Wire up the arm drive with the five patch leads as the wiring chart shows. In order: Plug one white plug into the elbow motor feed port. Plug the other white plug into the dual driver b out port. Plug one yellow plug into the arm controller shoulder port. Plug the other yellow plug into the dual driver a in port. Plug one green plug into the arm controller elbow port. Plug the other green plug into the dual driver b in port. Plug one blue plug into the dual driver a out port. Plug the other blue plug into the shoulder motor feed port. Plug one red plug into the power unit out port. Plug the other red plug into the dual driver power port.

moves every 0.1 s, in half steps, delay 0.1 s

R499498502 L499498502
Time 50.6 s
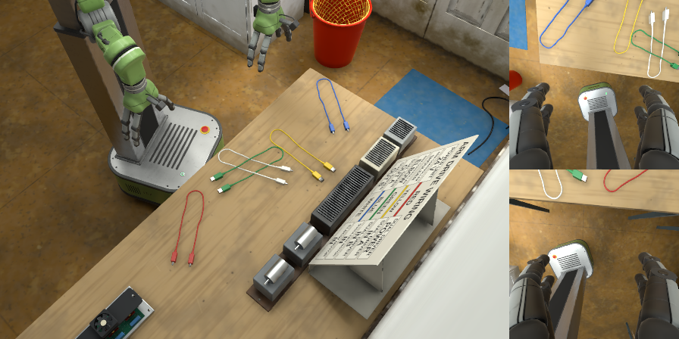C558 R419763453501600500441501419126t518426647i518574647m482574647r482426647e384728516 L505750505501600496442497418126t518574647i518426647m482426647r482574647e455706564

R509500505498490499500t500506500i500494500m500494500r500506500
R526502511496474499500t500512500i500489500m500489500r500511500
R541504516492454498500t500511500i500489500m500489500r500511500
R551506519490436497500t500509499i500489499m500489499r500510499
R553506519488428498500t500506500i500489500m500489500r500511500
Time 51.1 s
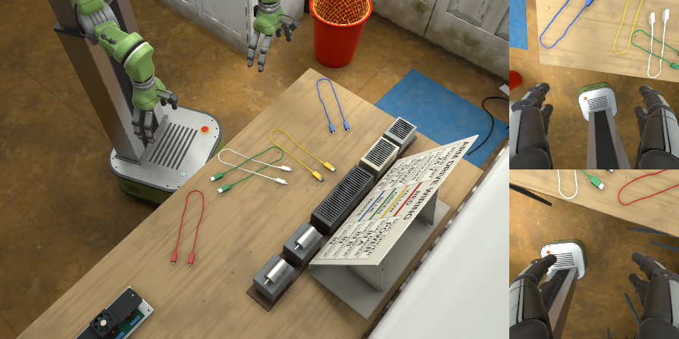C558 R426764455503600497464498407109t518438647i518562647m482562647r482438647e383729515 L505750505500600496442497418126t518574647i518426647m482426647r482574647e455706564

R551504517486424498500t500505500i500489500m500489500r500511500
R547504517488424498500t500506500i500488500m500488500r500512500
R543504516486424498500t500507500i500489500m500489500r500511500
R539504515486422498500t500508500i500489500m500489500r500511500
R537504514484424499500t500508500i500488500m500488500r500512500
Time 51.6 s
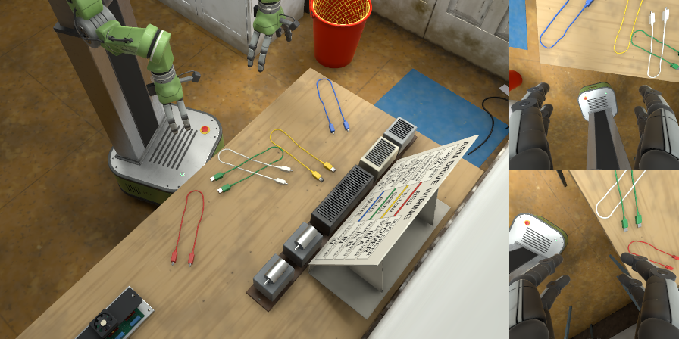C558 R439766459509599488535486407082t518448647i518546647m482546647r482454647e382731515 L505750505500600496442497418126t518574647i518426647m482426647r482574647e455706564

R537504514484426499500t500508500i500488500m500488500r500512500
R537504514482424498500t500509500i500488500m500488500r500512500
R535504514481424500500t500509500i500488500m500488500r500512500
R535504514479426499500t500511500i500488500m500488500r500512500
R535504514479428499500t500512500i500494500m500494500r500507500
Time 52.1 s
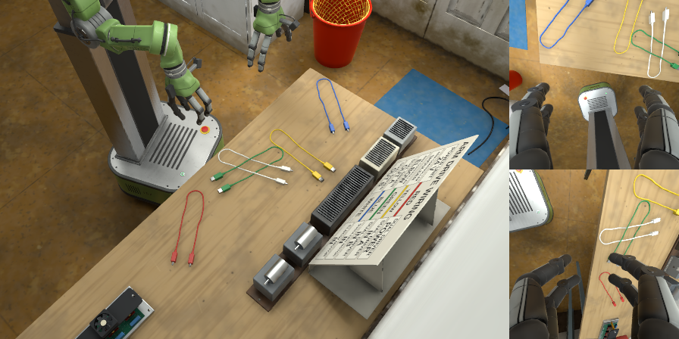C558 R451767462521596481589474463048t518463647i518527647m482527647r482473647e378732516 L505750505500600496442497418126t518574647i518426647m482426647r482574647e455706564

R534502513477428501500t500512500i500494500m500494500r500506500
R534504513475428500500t500512500i500496500m500496500r500504500
R535504514475428500500t500504499i500491498m500491498r500508498
R536504512472428501500t500515494i500475490m500475490r500525490
R538504512470428501500t500503500i500501500m500501500r500501500
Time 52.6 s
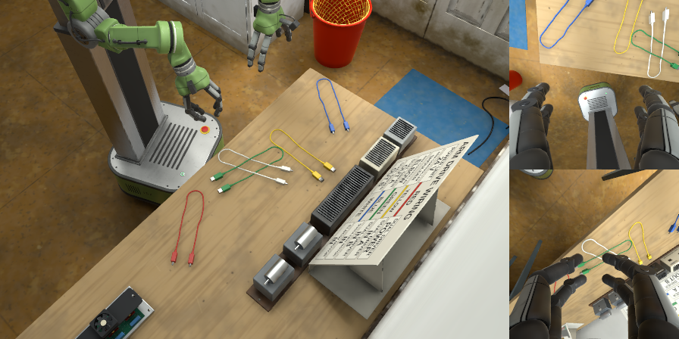C558 R461768465532592478593474527025t518477646i518518646m482518646r482482646e376732516 L505750505500600496442497418126t518574647i518426647m482426647r482574647e455706564

R539504515468430500500t500510497i500490496m500490496r500511496
R539504515466432500500t500496503i500513505m500513505r500487505
R540504513468432502500m500508503r500491503
R542504514472434510500
R548506516474436515500
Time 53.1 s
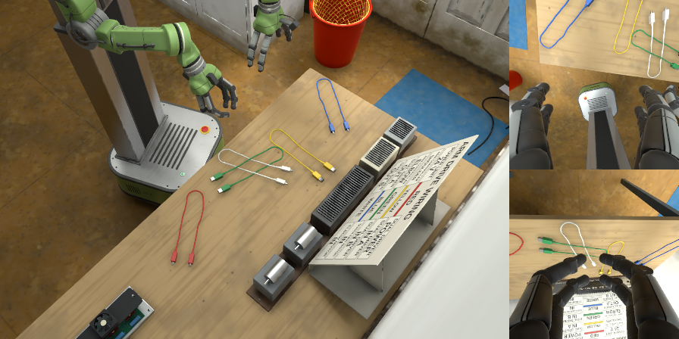C558 R472770468545586477555493583020t518481646i518517646m482517646r482483646e376732515 L505750505500600496442497418126t518574647i518426647m482426647r482574647e455706564

R554506516476436515500
R550504514479446514500m500501500
R540502513486460510500
R524502510492476506500 L497498503
hold
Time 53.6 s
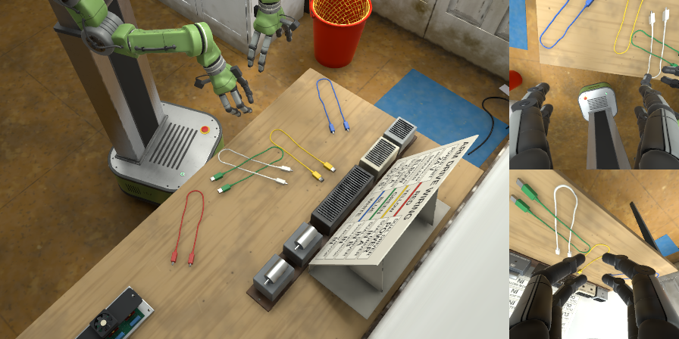C558 R485772471544588483509514599024t518480647i518520647m482520647r482481647e386733510 L505750505500600496442497418126t518574647i518426647m482426647r482574647e455706564

R499496504500498500500
hold
hold
R500500500 B502500499
B507499496
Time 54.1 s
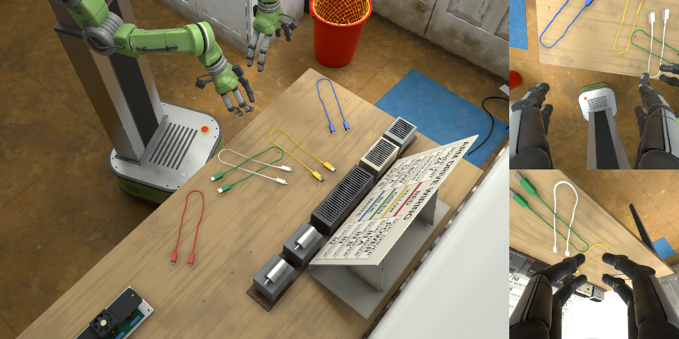C558 R486772472544588483507515599024t518480647i518520647m482520647r482481647e388733510 L504750505501600496442497418126t518574647i518426647m482426647r482574647e455706564

B514497492
B521496488
B528495485
B534493481
B539492478
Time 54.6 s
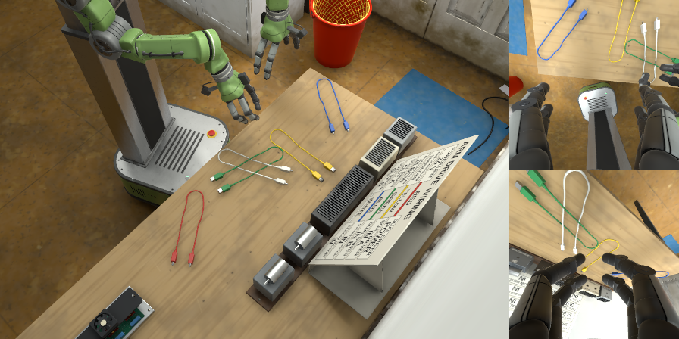C558 R492771460543588481512515598024t518480647i518520647m482520647r482481647e396733502 L512750493500600496438497421126t518574647i518426647m482426647r482574647e466706554

B544491476
B548490473
B551489471
B553489470
B555489469
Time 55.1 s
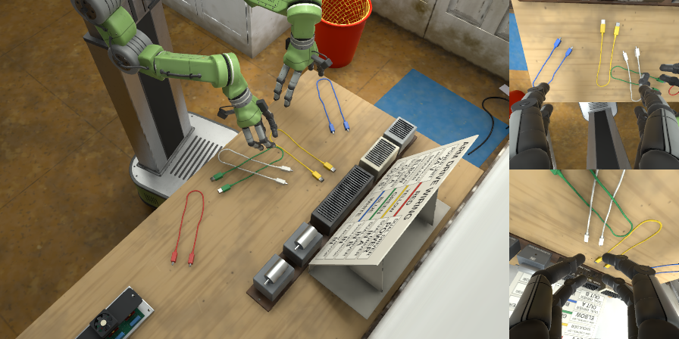C558 R503772435541588477522515596024t518480647i518520647m482520647r482481647e412733487 L527750465500600496431497428126t518574647i518426647m482426647r482574647e487706531

B556489469
B555488469
B554488470
B552489471
B548491472
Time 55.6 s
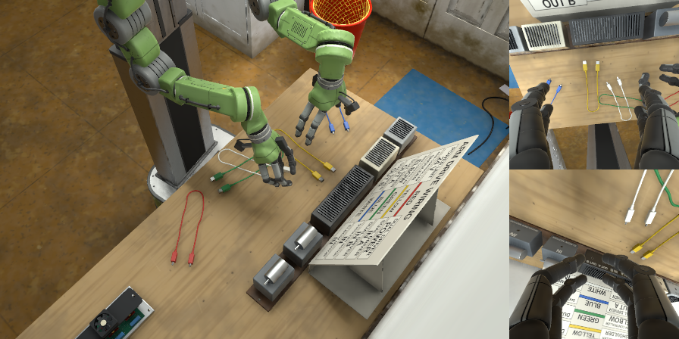C558 R513772405538588472533515593024t518480647i518520647m482520647r482481647e428733467 L540750432499600496423497437126t518574647i518426647m482426647r482574647e508706502

B544491474
B541492477
B536493481
B529494484
B522495487
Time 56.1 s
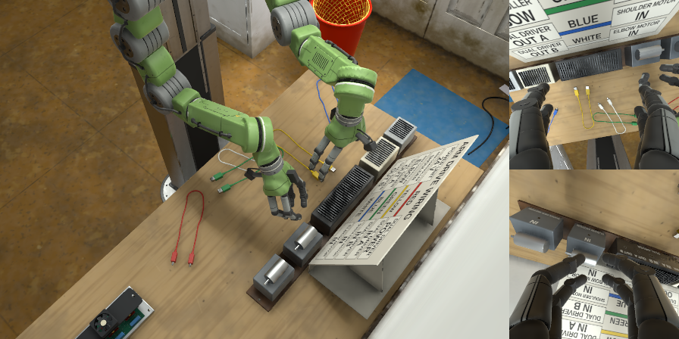C558 R517772383535588469541515590024t518480647i518520647m482520647r482481647e438733453 L547750408499600497418497443126t518574647i518426647m482426647r482574647e520706481

B517497491
B510499495
hold
hold
hold
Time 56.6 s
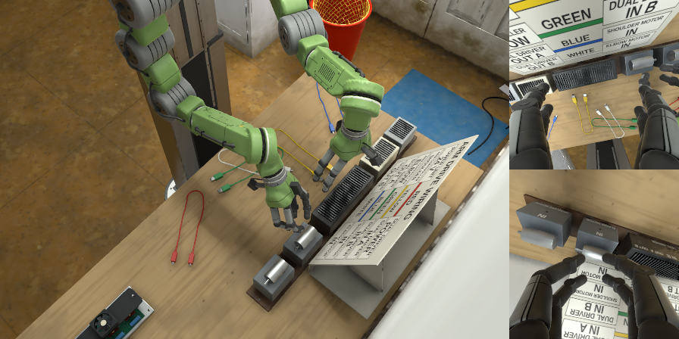C558 R518772378535588469542515589024t518480647i518520647m482520647r482481647e440733449 L548750403499600497417497445126t518574647i518426647m482426647r482574647e523706476

hold
hold
hold
hold
R499498504
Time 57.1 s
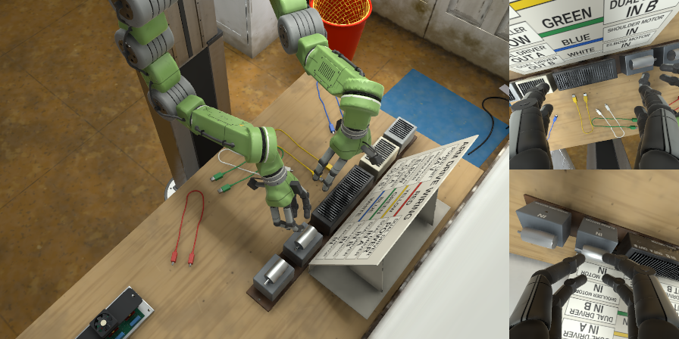C558 R518772378535588469542515589024t518480647i518520647m482520647r482481647e440733449 L548750403499600497417497445126t518574647i518426647m482426647r482574647e523706476

hold
hold
hold
hold
hold
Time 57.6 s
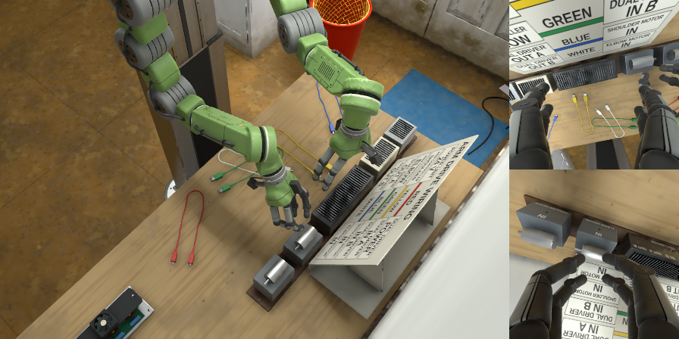C558 R518772379535588469542515589024t518480647i518520647m482520647r482481647e440733449 L548750403499600496417497445126t518574647i518426647m482426647r482574647e523706476

hold
hold
R492504531504500501500 L504510506500486500500t500496500i500504500m500504500r500496500
R484512562509500505500 L508522507501470498500t500490500i500510500m500510500r500490500
R475518591515498507500 L512530508503456499500t500488500i500512500m500512500r500488500
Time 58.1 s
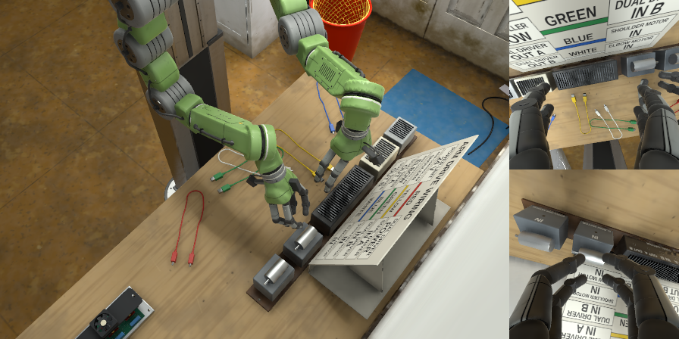C558 R517773383534589470542513590024t518480647i518520647m482520647r482481647e439733450 L549752403499600497421498439126t518572647i518428647m482428647r482572647e523706476

R470522612518498508500 L514534509503444499500t500490500i500511500m500511500r500489500
R470526618519498513500 L514534509503440499500t500493500i500511500m500511500r500489500
R470528618522498516500 L511534512502438501500t500494500i500511500m500511500r500489500
R471530615523498520500 L510530516502434501500t500495500i500511500m500511500r500489500
R473534609523498526500 L506526521504434501500t500494500i500511500m500511500r500489500
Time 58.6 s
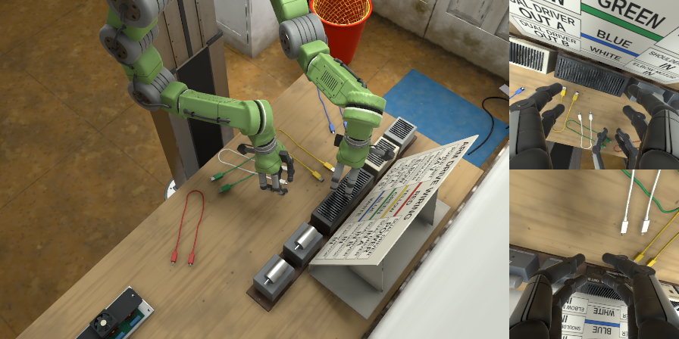C558 R508780412524596486540503591024t518480647i518520647m482520647r482480647e427731457 L552761406501600500464500407094t518557647i518447647m482447647r482553647e524711476

R479548590519500532500 L501524523504434501500t500493500i500511500m500511500r500489500
R485562566517500531500 L500520525504432501500t500492500i500511500m500511500r500489500
R492562537510500520500 L499518527504432501500t500491500i500512500m500512500r500488500
R498550514 L499516527504432501500t500491500i500512500m500512500r500488500
R499528504 L495514528503432503500t500491500i500512500m500512500r500488500
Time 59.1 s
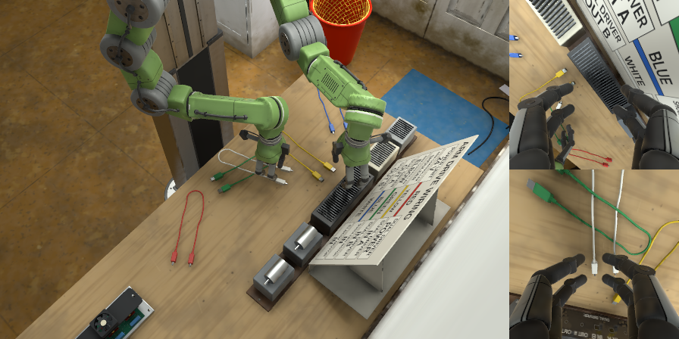C558 R503794430501600499540501592024t518480647i518520647m482520647r482480647e428732453 L552767412498600503527504404066t518545647i518463647m482463647r482537647e524715480

R499508502 L493512527501432503500t500491500i500512500m500512500r500488500
L493512527501432504500t500488500i500512500m500512500r500488500
L495512528501434504500t500488500i500506500m500506500r500494500
L497510528501432504500t500487500i500505500m500505500r500495500
L495510528501432504500t500496499i500506498m500506498r500494498
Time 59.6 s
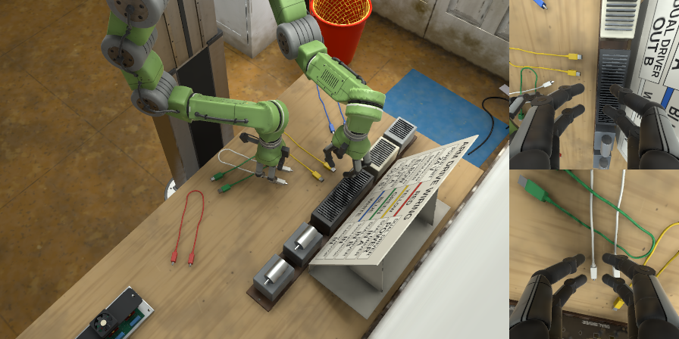C558 R503796430502600499540500592024t518480647i518520647m482520647r482480647e429732453 L551771420493600501583507445032t518527647i518478647m482478647r482522647e523721488

L493508527501434504500t500486496i500522492m500522492r500478492
L493508527501434504500t500496500i500501500m500501500r500499500
L493508527499434504500t500490497i500510496m500510496r500490496
L493510529499436504500t500502502i500489504m500489504r500511504
L493510529499436504500
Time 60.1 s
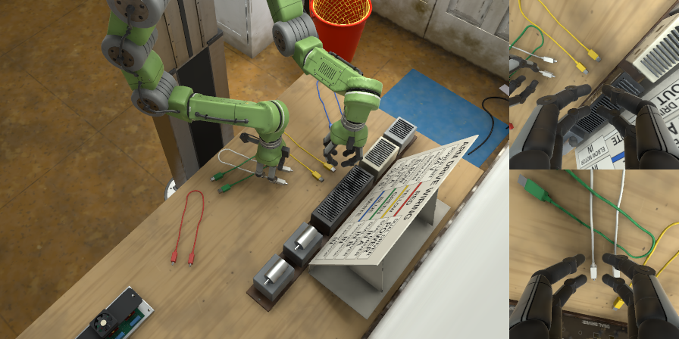C558 R504796430502600499540500592024t518480647i518520647m482520647r482480647e429732453 L549774426490599495600510497011t518516645i518489644m482490644r482511644e521726494

L493508527499436504500t500504502
L493510529497436503500
L493510529497436503500
L493510529497436503500
L493508529497436501500
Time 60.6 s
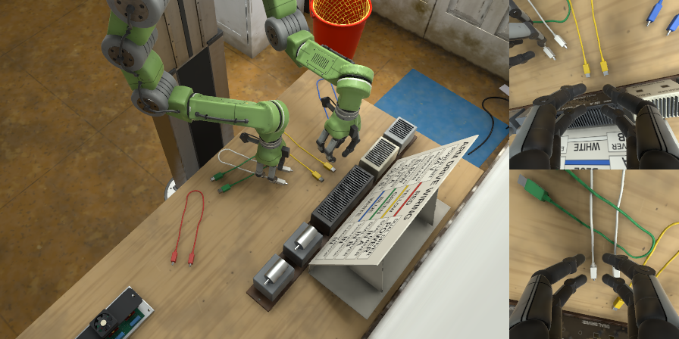C558 R504796430502600499540500592024t518480647i518520647m482520647r482480647e429732453 L548777434493599487579514559023t518520647i518480647m482480647r482520647e515732507

L490510530496438501500
L489510532496438501500
L489512534496438501500
L491512535496438501500
L490512537496438501500
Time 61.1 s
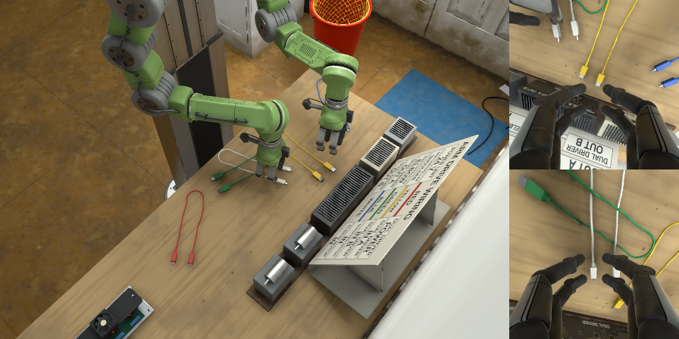C558 R504796430502600499540500592024t518480647i518520647m482520647r482480647e429732453 L545780442502598481533517593023t518520647i518480647m482480647r482520647e508734520

L489512539496440499500
L489512534498454499500
L491510527498468499500
L496504513498484499500
hold
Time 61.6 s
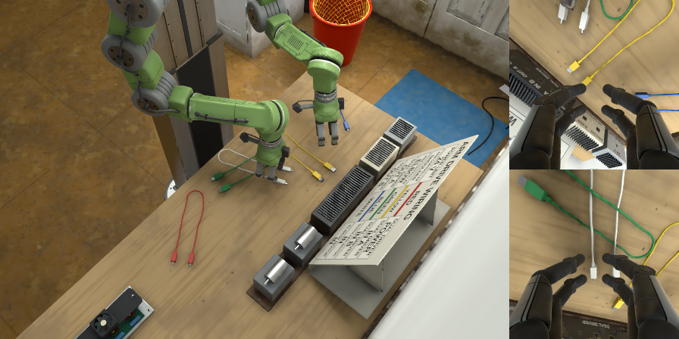C558 R503796431502600499540500592024t518480647i518520647m482520647r482480647e429732453 L544782450509598481497519598023t518520647i518480647m482480647r482520647e503735529

hold
R506512494500498500500
R514524490500496500500
R510532495
R504534499
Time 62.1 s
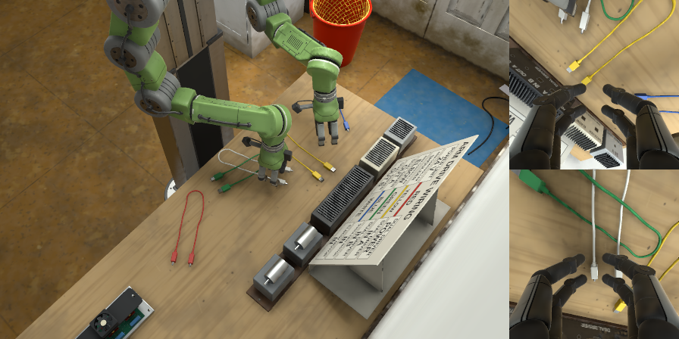C558 R506801429501600499538500592024t518480647i518520647m482520647r482480647e431733452 L544782450509598481497519598023t518520647i518480647m482480647r482520647e503735529

R497530501500500500500
R497520501
R497510501
hold
hold
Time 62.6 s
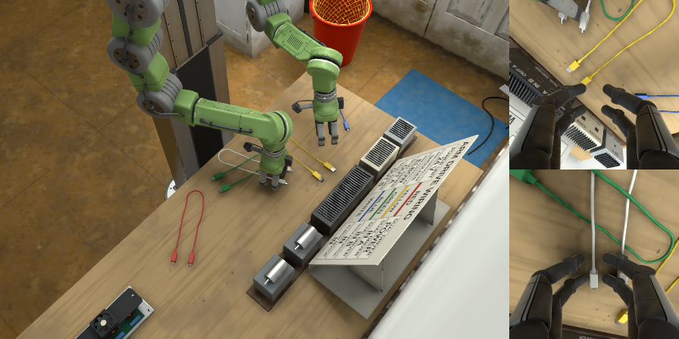C558 R506806429501600500538500592023t518480647i518519646m482520647r482481647e432734452 L544782450509598481497519598023t518520647i518480647m482480647r482520647e503734529

Ri500501500
Rt500503500i500498500m500497500r500503500
Rt500505500i500495500m500495500r500505500
R498500499m500495500r500505500
Rt500505500i500495500m500495500r500506500
Rt500505500i500495500m500495500r500505500
R499498502t500505500i500495500m500495500r500505500
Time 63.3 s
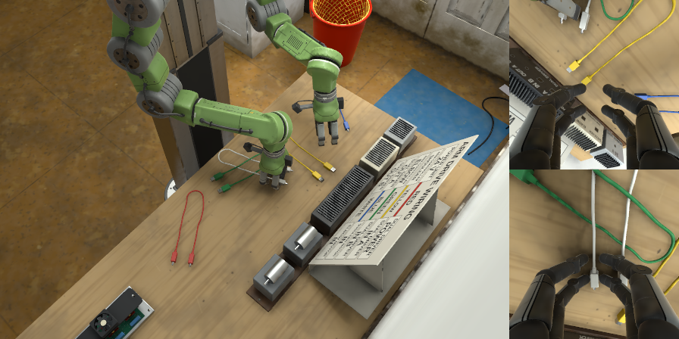C558 R506805429501600500538500592013t518486647i518515646m482514647r482486647e432734452 L544782450509598481497519598023t518520647i518480647m482480647r482520647e503735529

Rt500505500i500495500m500499500r500501500
Rt500505500i500495500
Rt500505500i500495500m500500499
Rt500505500i500495500r500501499
Rt500506499i500494499
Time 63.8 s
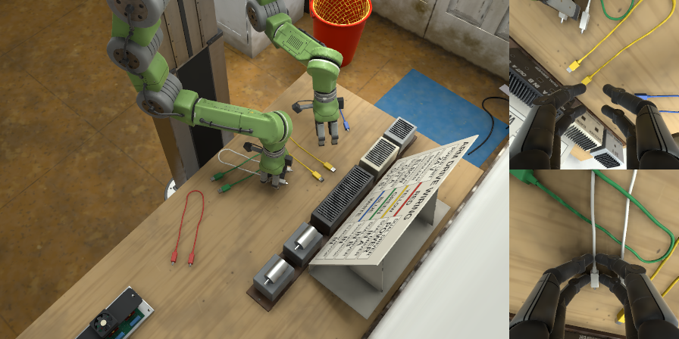C558 R506805429501600499538500592000t518492647i518509647m482514647r482487647e432734452 L544782450509598481497519598023t518520647i518480647m482480647r482520647e503735529

Rt500507499i500493499
Rt500508496i500489495m500491496r500509496
Rt500521488i500471483m500472486r500528486
Rt500532478i500456467m500458472r500542471
Rt500536474i500453461m500454466r500545466
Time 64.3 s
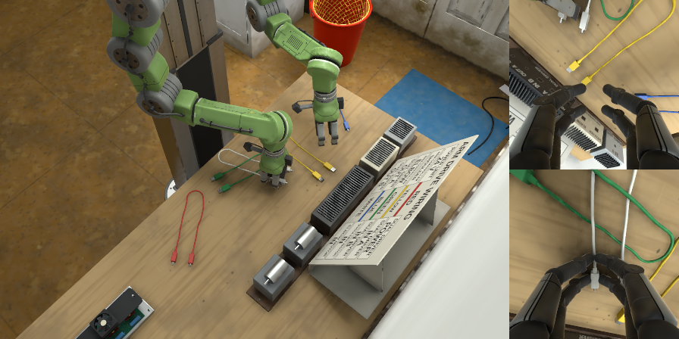C558 R506805429501600500538500592000t518495647i518506647m482512646r482489646e432734452 L544782450509598481497519598023t518520647i518480647m482480647r482520647e503735529

R497488501m500455467
R497462501t500531477i500457463
R497436491499504497500 L490500499
R494422467497510491500 L465500491501500503500
R489428437495514490500 L439502482501502504500
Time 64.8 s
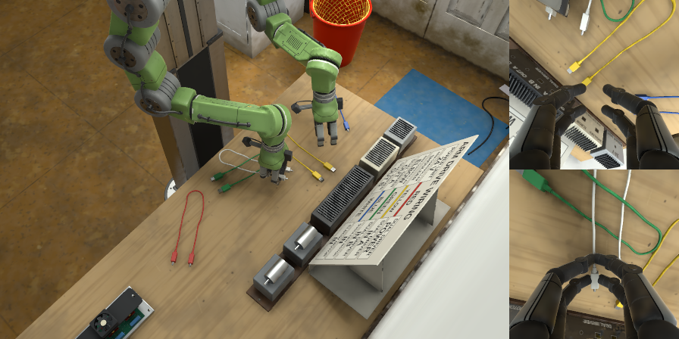C558 R505796427503600499540500592000t518497646i518505646m482511645r482490646e431733452 L542783449509598481497519598023t518520647i518480647m482480647r482520647e503735529

R485458411496516494500 L412502473501504504500
R486490394500516500500 L395504468502504507500
R494516391503514509500 L392508464504504508500
R503530406504512512500 L400520465510504508500
R516540440 L420538469525504508500
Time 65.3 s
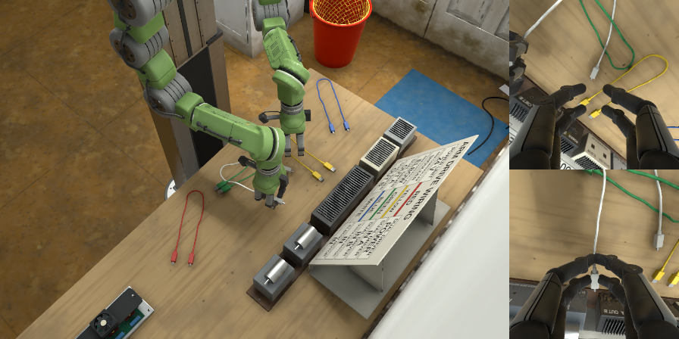C558 R503791402503600499552499585000t518497646i518505646m482511645r482489646e438732451 L517784441504599484499516599023t518520647i518480647m482480647r482520647e505735527

R518536470499502502500 L444550478530504506500
R508520490 L470552488518502504500
R500504500 L489542501
L498522506
hold
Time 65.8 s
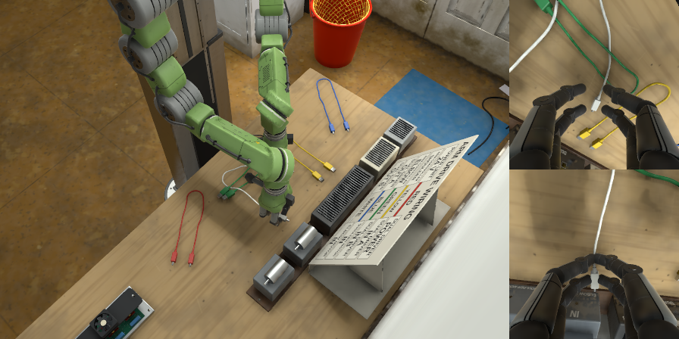C558 R505797396502600499554500584000t518497646i518505646m482511645r482489646e445733445 L507797437501600500501500600023t518520647i518480647m482480647r482520647e506735514

L501500503500500500500
hold
hold
hold
hold
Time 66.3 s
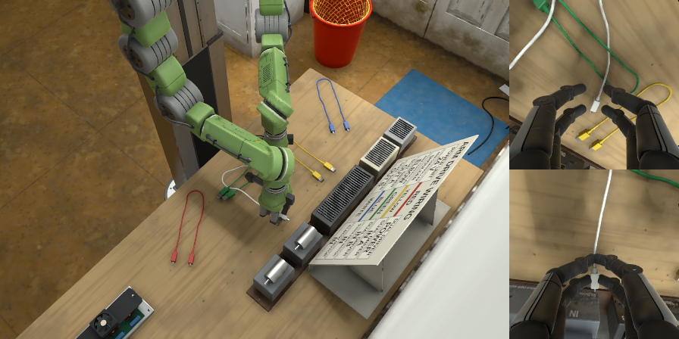C558 R506797396502600499554500584000t518497646i518505646m482511645r482489646e445733445 L507797437501600500501500600023t518520647i518480647m482480647r482520647e506735514

L504502506500512500500
L510506509500526500500
L511508510498530499500
L512506508498530499500
L512506508500530500500
